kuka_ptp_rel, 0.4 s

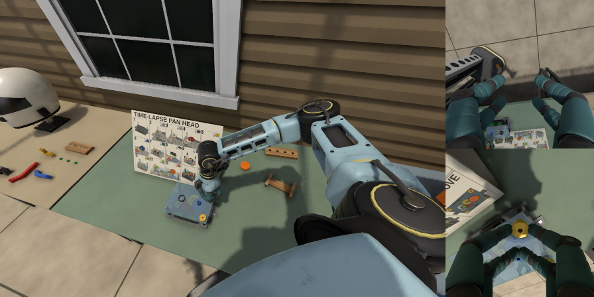R joints 79 45 -106 111 -102 66 56, 395 -130 90, -3 11 -99, -98 -20 1, 18, tips 18 -16 130, 19 18 130, -19 5 127, -19 -7 127. L joints 96 120 -68 126 -75 113 44, 236 473 371, 0 0 -100, 82 57 0, 40, tips 19 28 131, 19 -28 131, -19 -28 131, -19 27 131. Torso joints 797. Base. Head -30 48. Camera 120 -38 675, 58 -34 -74, -50 -87 0

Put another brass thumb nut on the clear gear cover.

R: PTP_REL {A1 -2.65, A2 0.55, A3 2.35, A4 1.66, A5 -8.70, A6 2.17, A7 54.19}
R: GRIP(2.9)
L: PTP_REL {A1 -0.02, A2 0.14, A3 -0.18, A4 0.11, A5 -0.09, A6 -0.19, A7 -0.07}
L: GRIP(40.4)
SET_torso({t1 1.1})
